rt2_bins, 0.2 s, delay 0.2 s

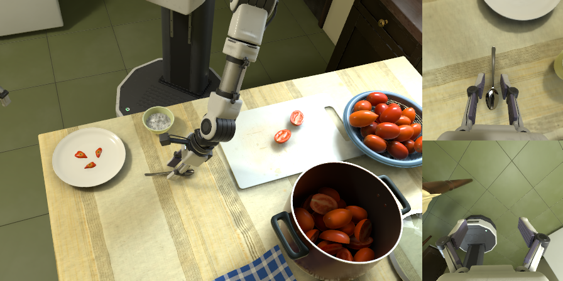R 679 -248 27, 0 0 -100, 0 -100 0, 96. L 647 349 27, 25 -43 -87, -87 -50 0, 32. Camera 1168 637 1001, -55 -20 -81, -43 90 7

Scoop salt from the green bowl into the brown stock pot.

0 128 128 128 128 128 128 0 129 125 129 153 141 129 170
